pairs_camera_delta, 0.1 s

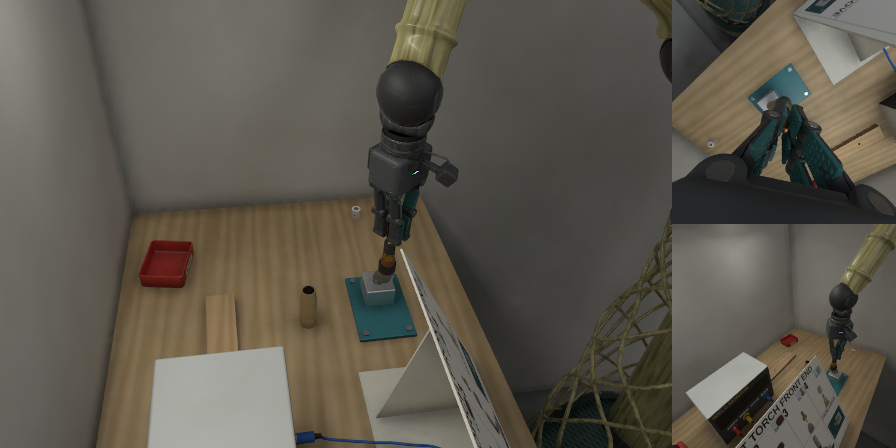R 88 5 924, -4 78 63, -69 43 -58, 7. Base. Camera 785, 4 -77 -63

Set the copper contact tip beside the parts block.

position x=+0 y=+0 z=+0 rotation rx=+0.4 ry=-0.1 rz=+0.2 grip=-7 | base forward=+0 left=+0 turn_left=+0.0
